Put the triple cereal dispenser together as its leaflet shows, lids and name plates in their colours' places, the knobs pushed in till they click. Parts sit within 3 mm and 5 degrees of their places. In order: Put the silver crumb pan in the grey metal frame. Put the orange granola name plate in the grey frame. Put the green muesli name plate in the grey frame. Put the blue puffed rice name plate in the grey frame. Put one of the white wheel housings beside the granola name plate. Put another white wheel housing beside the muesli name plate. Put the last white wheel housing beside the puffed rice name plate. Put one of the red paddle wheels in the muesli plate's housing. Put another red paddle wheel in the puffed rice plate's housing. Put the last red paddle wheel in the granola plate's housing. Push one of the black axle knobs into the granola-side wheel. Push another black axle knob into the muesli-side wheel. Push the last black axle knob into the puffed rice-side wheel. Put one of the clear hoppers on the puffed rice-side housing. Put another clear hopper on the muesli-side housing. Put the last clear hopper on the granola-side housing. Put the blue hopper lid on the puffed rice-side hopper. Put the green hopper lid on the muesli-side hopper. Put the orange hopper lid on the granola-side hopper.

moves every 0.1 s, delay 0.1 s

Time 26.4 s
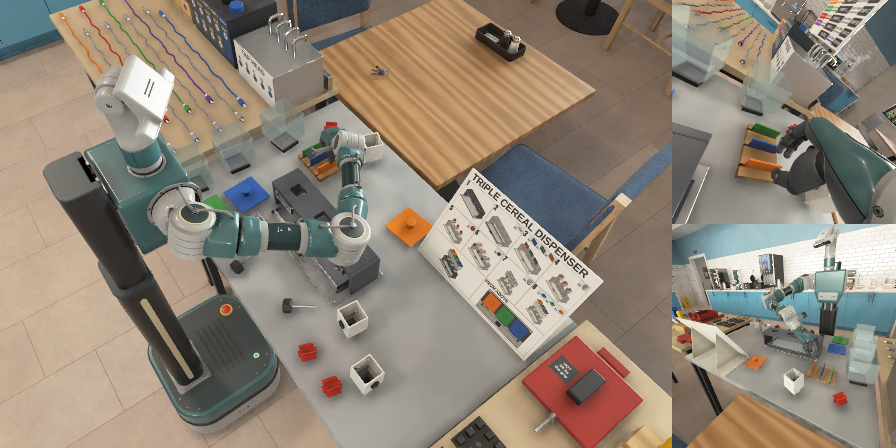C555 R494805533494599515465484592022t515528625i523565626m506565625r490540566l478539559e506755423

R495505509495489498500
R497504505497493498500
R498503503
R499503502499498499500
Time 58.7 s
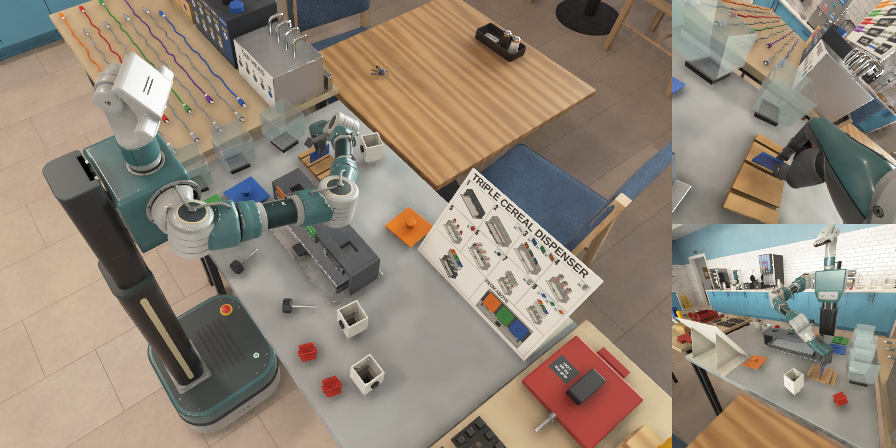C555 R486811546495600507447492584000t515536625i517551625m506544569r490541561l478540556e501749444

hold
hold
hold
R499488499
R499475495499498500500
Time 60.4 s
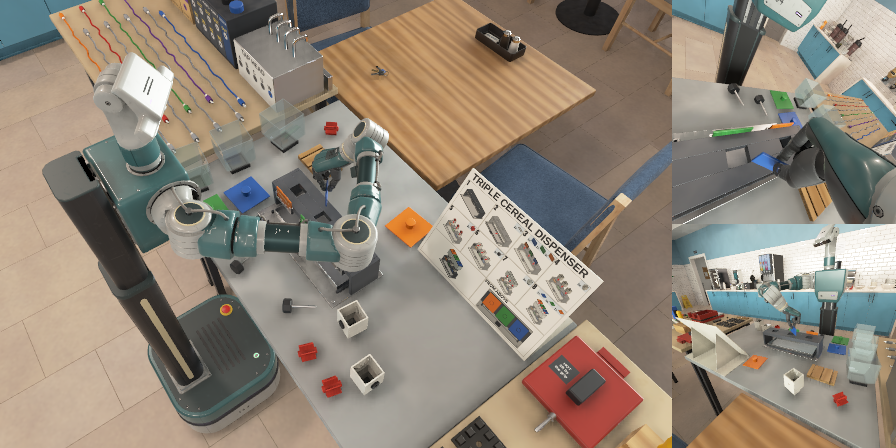C555 R494786478496600496400496504000t515536625i517551625m506544569r490541561l478540556e509738403

R506497427497470499500e494495460
R506498428497470498500e492494459
R505502435497473498500e491496463
R504505445497476499500e491491468
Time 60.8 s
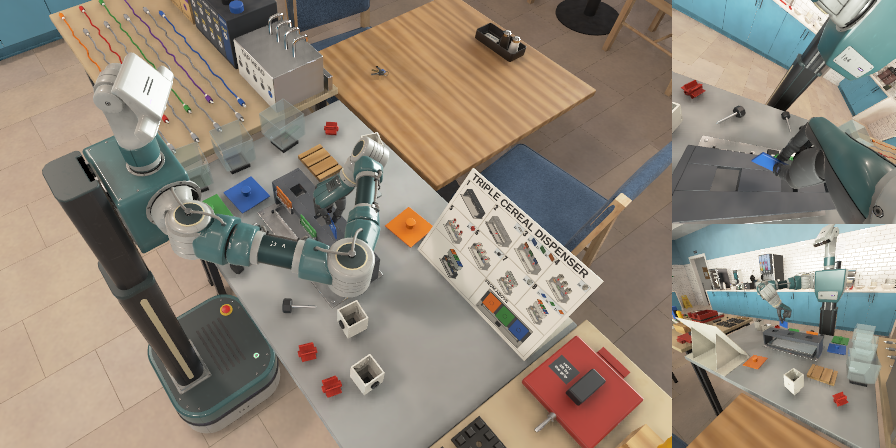C555 R497785450501600493406498465000t515536625i517551625m506544569r490541561l478540556e506735386

R502509460498483499500e492494476
R501512474499488500500e494497483
R500512487499494500500e497504493
R500509495e499504498
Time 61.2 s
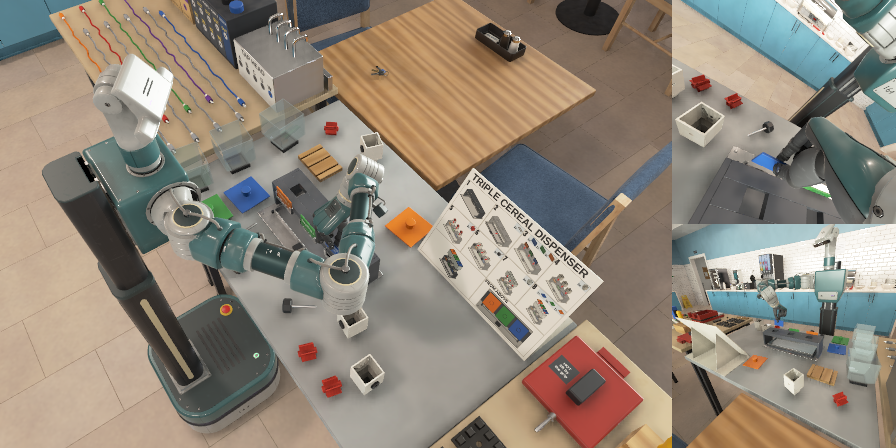C555 R499790437503600492414498448000t515536625i517551625m506544569r490541561l478540556e504734379

R499505499e500501500
R498502500
hold
hold
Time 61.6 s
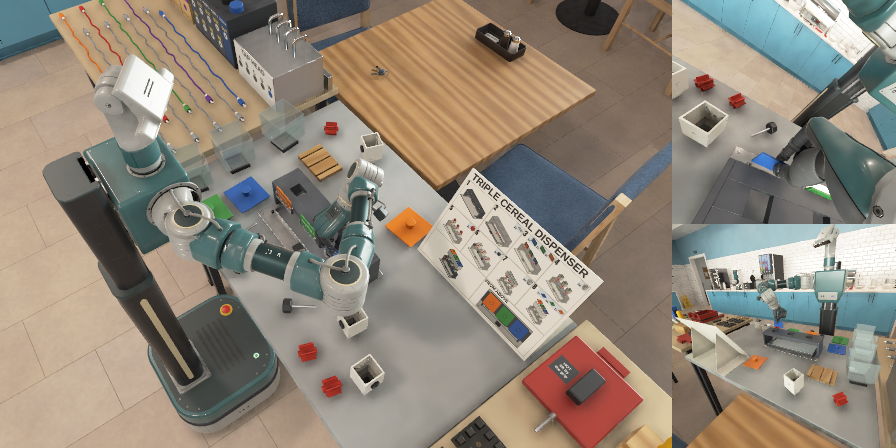C555 R499791437503600491414498448000t515536625i517551625m506544569r490541561l478540556e504734379

hold
R498502500
R498504501500500499500
R498506501
R499505501
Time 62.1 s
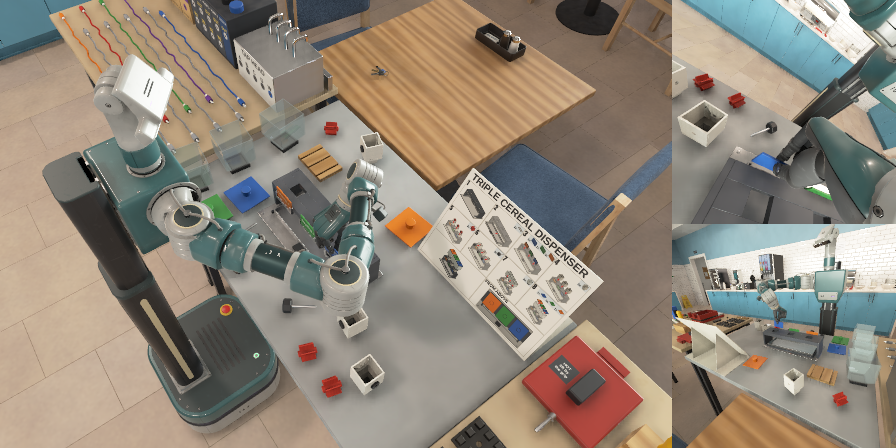C555 R499792437504600491414499448000t515536625i517551625m506544569r490541561l478540556e504735380

R501503501
R502502502
R501503502
R499504502
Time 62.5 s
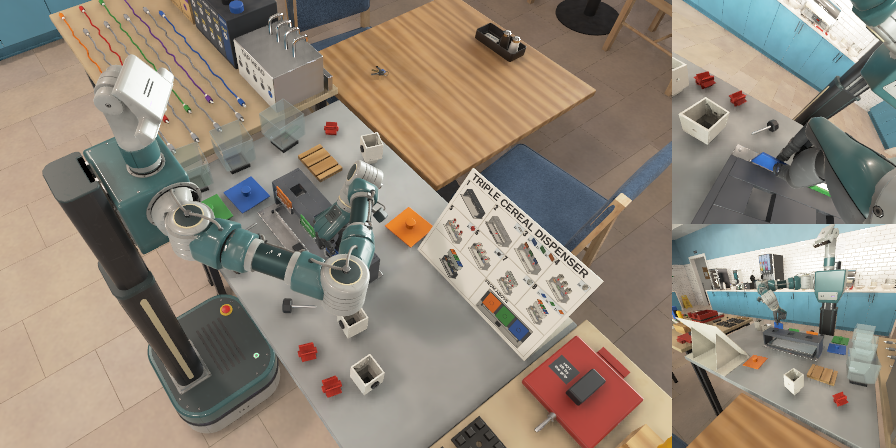C555 R499794438504600491414499448000t515536625i517551625m506544569r490541561l478540556e504735380

R498503501
R497503502501500500500
R498504501502500501500
R499506499504500502500
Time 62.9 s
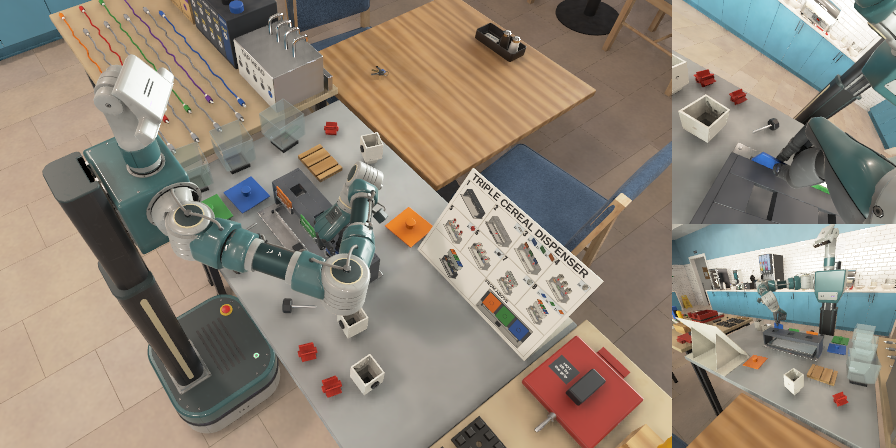C555 R499795438503600492414499448000t515536625i517551625m506544569r490541561l478540556e504736380

R500509497504500503500
R500510496504500502500
R500509498
R499506499501500500500
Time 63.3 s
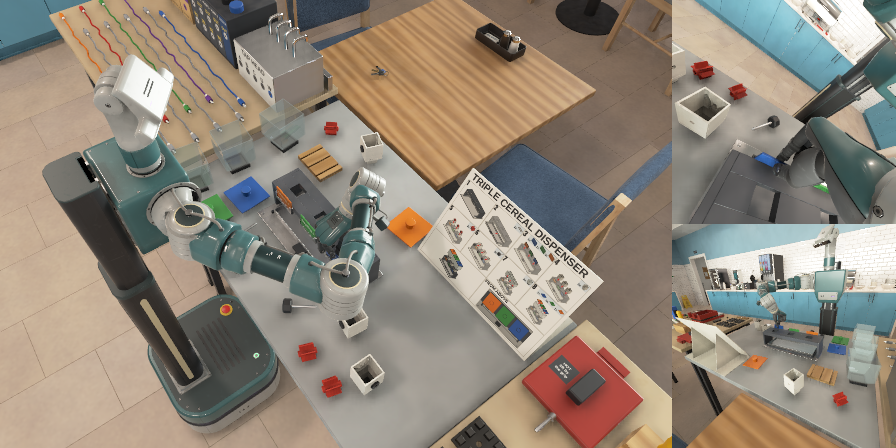C555 R499799438500600497414498448000t515536625i517551625m506544569r490541561l478540556e504737378

hold
R498501500
hold
hold
Rt501504499i500499500m500500499
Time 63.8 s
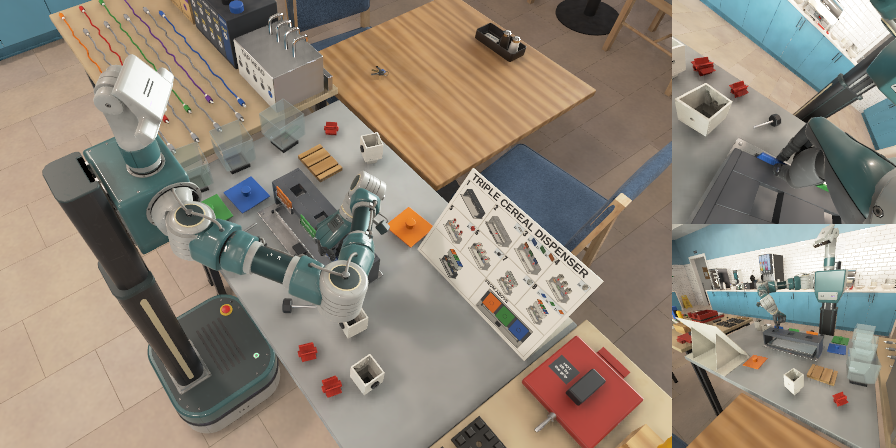C555 R499800437500600498414499448000t515536625i517551625m506544569r490541561l478540556e503738378

Rt500501500i500501500m500500499
Rt500499500m500500501
Rt500498500i500501500m500500501
Rt500497500i499503501
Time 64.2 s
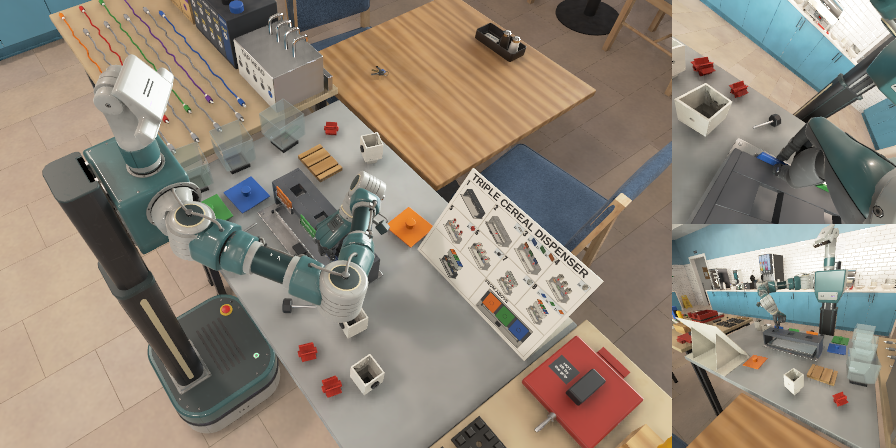C555 R499800437500600497414499448000t515535625i517551625m506544569r490541561l478540556e503738378

Rt500497500i499505501
Rt500492499i497517501m500500502r500500502l500500501
Rt500489499i498514499m500500503l500500502
Rt500489499i499509499m500500503r500500502
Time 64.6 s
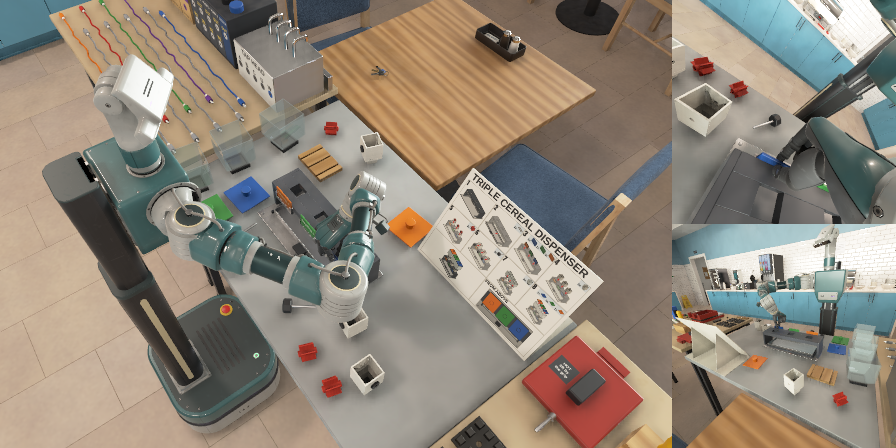C555 R499800437500600497414499448006t515530624i515559627m506544571r490541562l478540556e503738378

Rt500492499i500502499m500500502r500500502l501500502
R499494501t500499500i500499500m500500502r500500502
R499484501t500504501r500500502
R500480505500504500500t500496501i500509500l500500501
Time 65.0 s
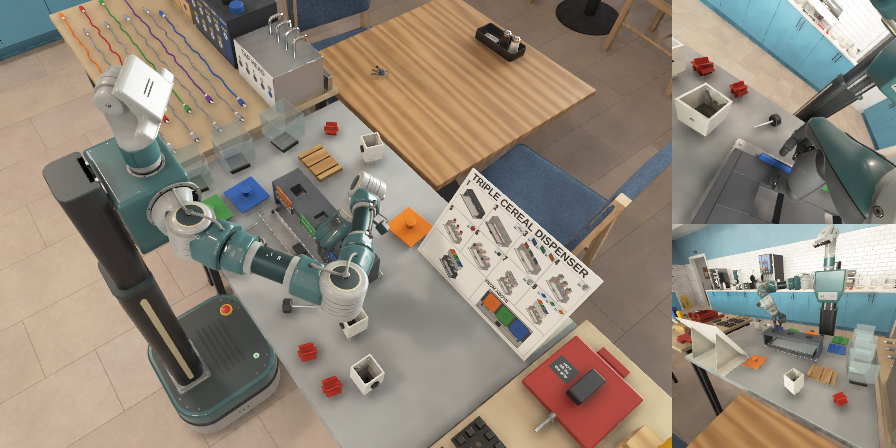C555 R499799438500600497414499448017t515522624i515564625m506544574r490541565l479539559e503737378

R502483512500511500500t500489500i500514500
R505490521500519500500t500483500i500519500
R507495530500525500500t500482500i500518500
R507498535500529500500t500483500i500517500e504500511
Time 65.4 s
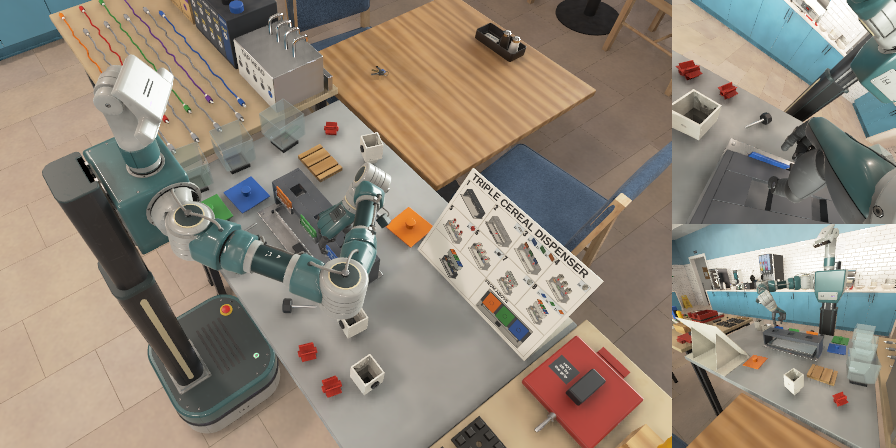C555 R501794442500600498408499460032t515514624i515577626m506544574r490541565l478539559e504736379

R508500537501532500500t500490500e504499511
R509500538501534499500t500497500
R509501539501534499500
R509500540501534499500
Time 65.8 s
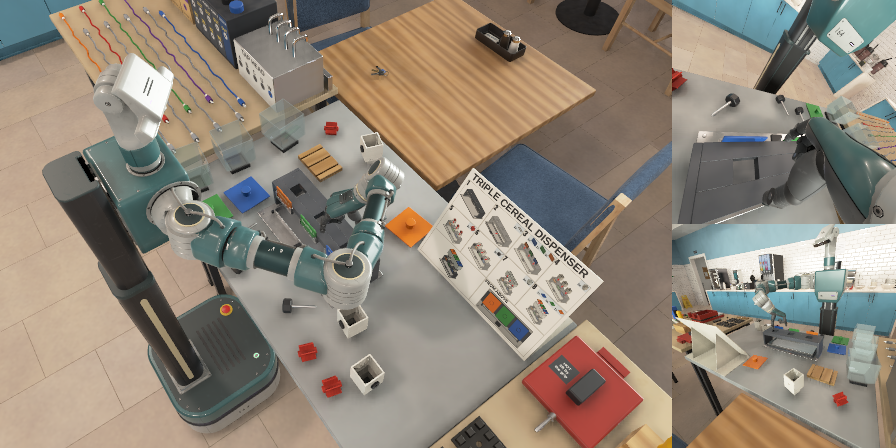C555 R505793458499600498400499508055t515498625i515594626m506544574r490541565l478539559e506737385

R509500540501534499500
R509500540501534499500
R509500539501534499500e502499507
R509500540501534499500e502497507
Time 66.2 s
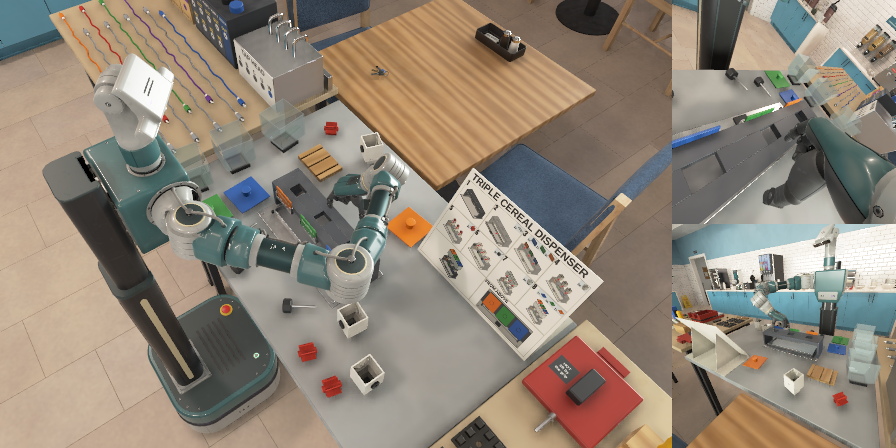C555 R508794474498600499415499552055t515499625i515594626m506544574r490541565l478539559e507738389

R509500540501534499500e503497511
R509501540501534499500e503498512
R509500540501534499500e503496513
R509500540500534499500e503493515
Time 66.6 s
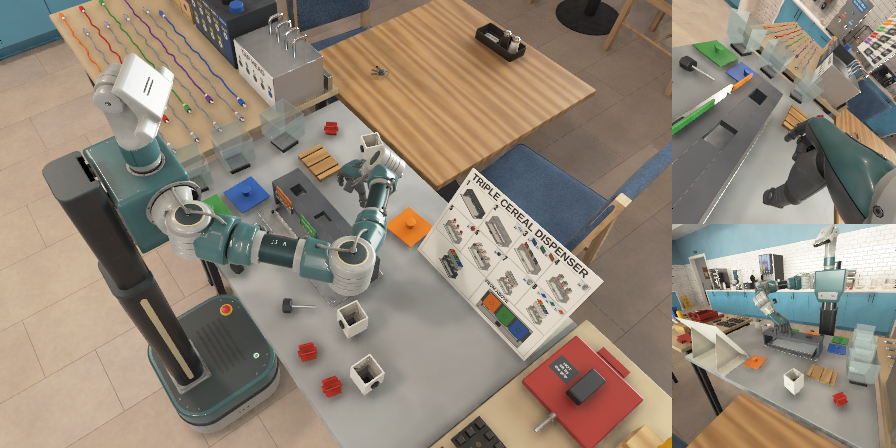C555 R512794490498600499447499585055t515499625i515594626m506544574r490541565l478539559e508736394

R509500540500534499500e504488520
R509500541500534499500
R509501541501534498500
R509499541501534498500
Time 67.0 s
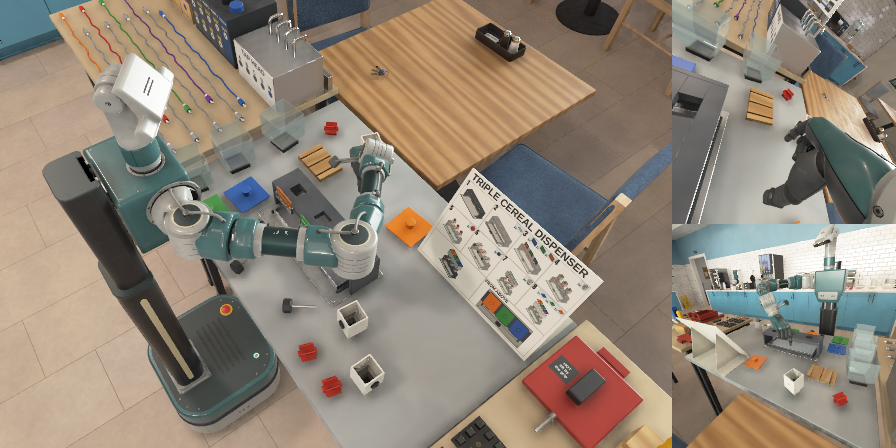C555 R516795504498600499486501599055t515499625i515594626m506544574r490541565l478539559e509732401

R509500540500534499500
R509500540500534499500
R510500541500535498500
R510500541500535498500
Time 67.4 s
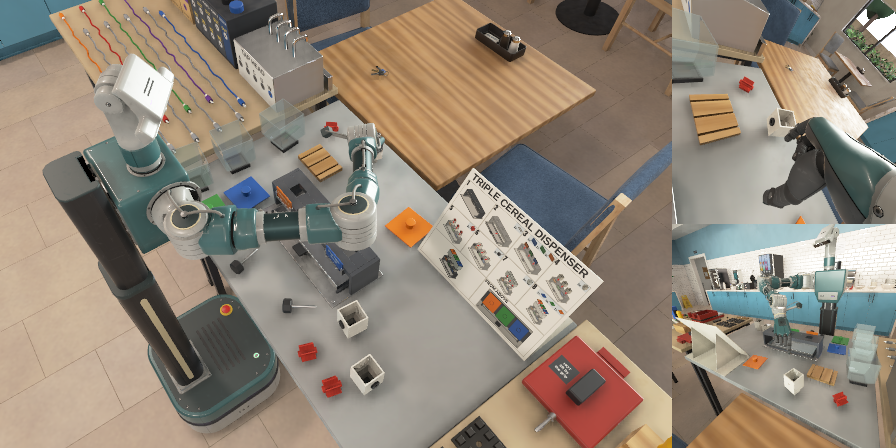C555 R520795522498600500537501593055t515499625i515594626m506544574r490541565l478539559e509727421

R510500541500534499500e489499555
R510501540499534499500e484501558
R510501539499534499500e479504561
R509502536499531498500e475507559
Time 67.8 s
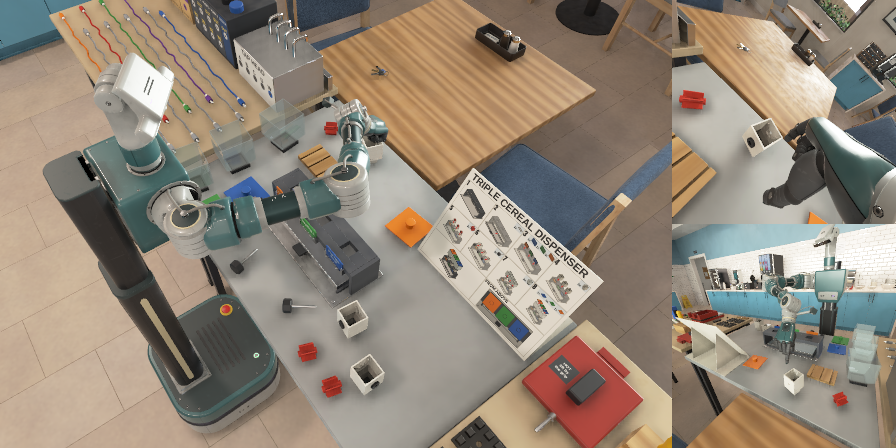C555 R525795538498600500575502566055t515499625i515594626m506544574r490541565l478539559e503727443

R508502531500527498500
R506502524500521499500
R504502517500515499500
R502502510499509499500
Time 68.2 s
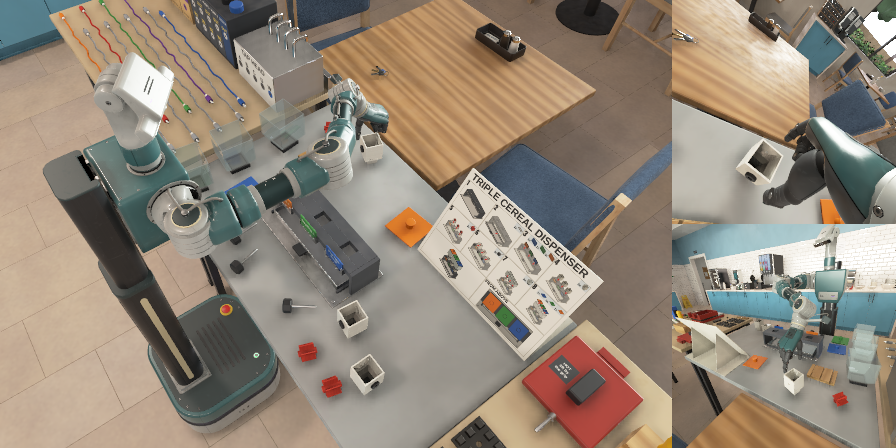C555 R528796550498600500593502537055t515499625i515594626m506544574r490541565l478539559e494731460

R500502505499505499500
R500501502500503499500
R499501501
hold
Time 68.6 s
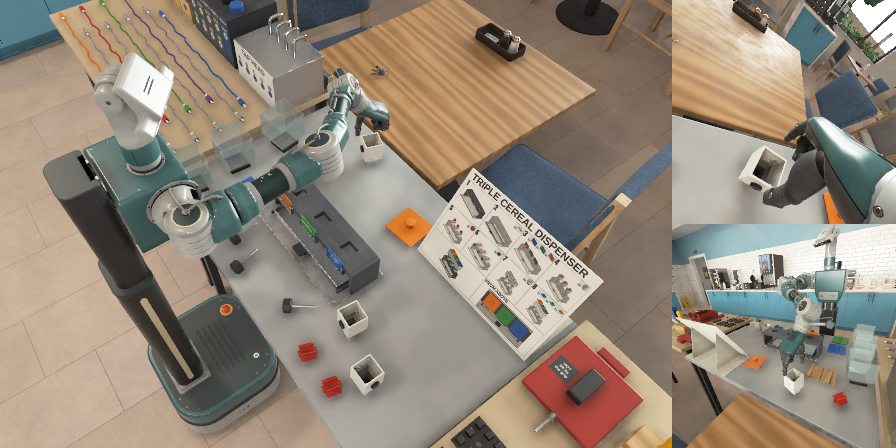C555 R528797553499600500595501530055t515499625i515594626m506544574r490541565l478539559e491732463

hold
hold
Ri500501500
Rt500497500i502504500m499501511
Rt500493500i505508500m498509532
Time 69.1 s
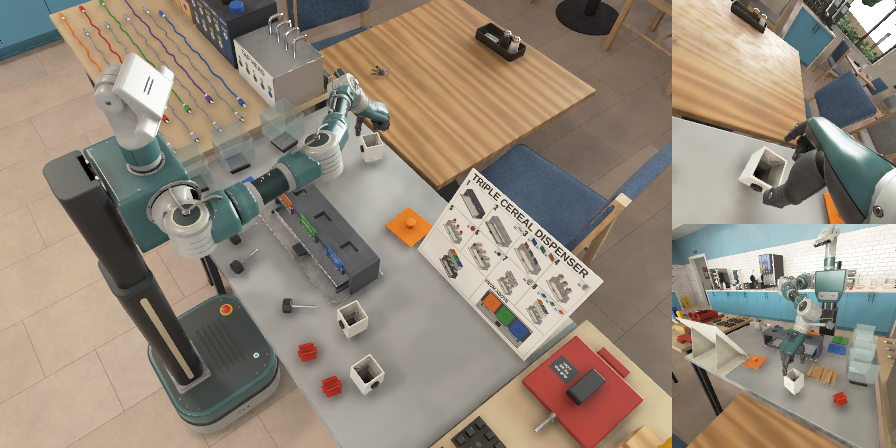C555 R528797553499600500595501530056t515499625i516596626m506543577r490541565l478539559e491732463

Rt501490499i507509499m499537547
Rt501492498i506507499m501559537
Ri504503499m502546517
Rm502528502
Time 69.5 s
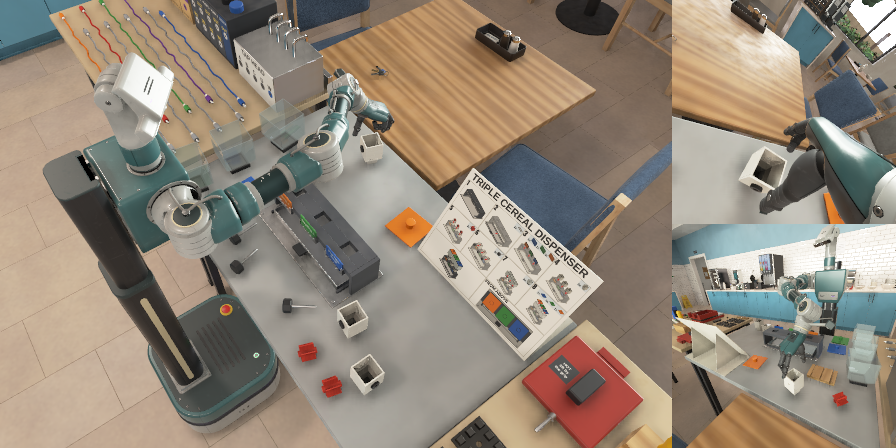C555 R528797553499600500595501530096t515489623i523604625m506595626r490541565l478539559e491732463

Rm500511500
Rm500506500
hold
hold
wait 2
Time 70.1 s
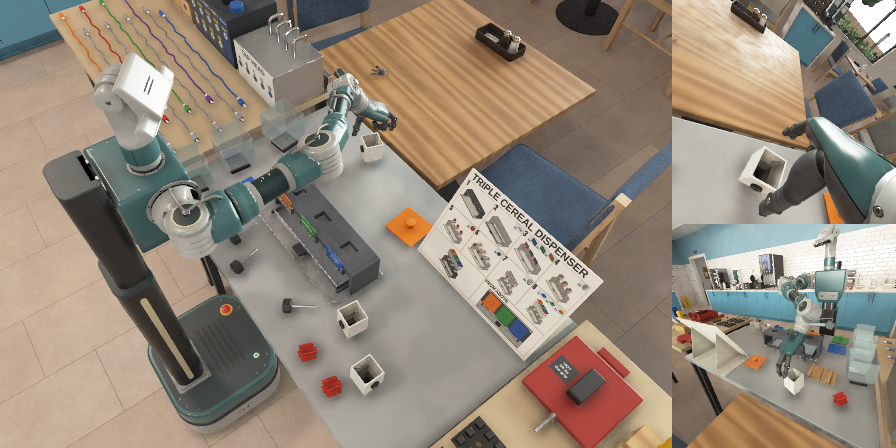C555 R528797553499600500595501530096t516488623i524603625m506606625r490541565l478539559e491732463

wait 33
R498508499t499504501i500499500m500499500
R498517498t499511502i500494501m500494500
R498523498i500492500m500489500
R499521499m500490500
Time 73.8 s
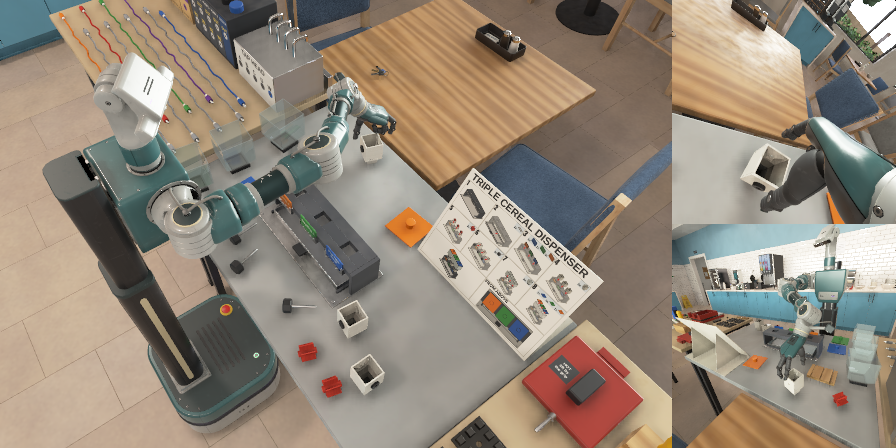C555 R528803552499600500596501530086t515496625i523596627m506600625r490541565l478539559e491735463

R498519500t500510501i500502499m500497500l501500499
R499516500t500501500i500504499m500499500l501500500
R499509500t500502500i500499500m500498500
R498503500t501515501i500489501m500489500r500500498l500500499
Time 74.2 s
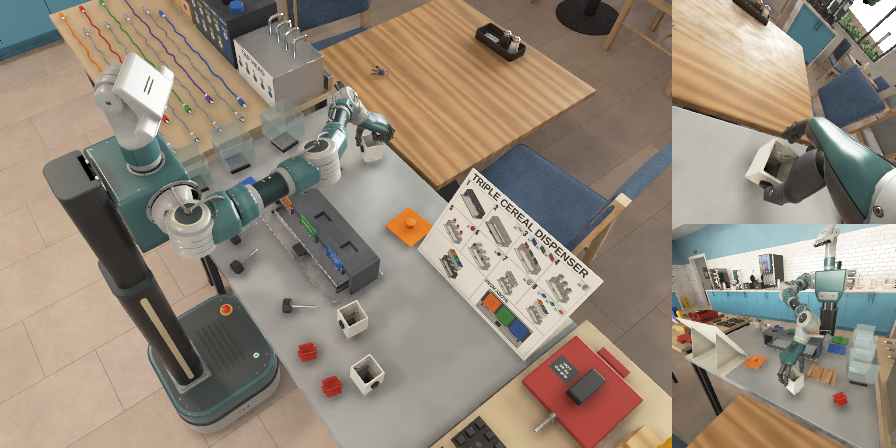C555 R528809552499600500595501530080t515501625i523596626m506595625r490541565l479539559e490739464

Rt500498500i500500499m500499500r500500501l500500501
Rt500500499i500501500m500499500r500500501l500499500
Rt500511499i500495500m500494499r500500499l500500499
Rt502532496i499484501m500483498r500500497l501500497
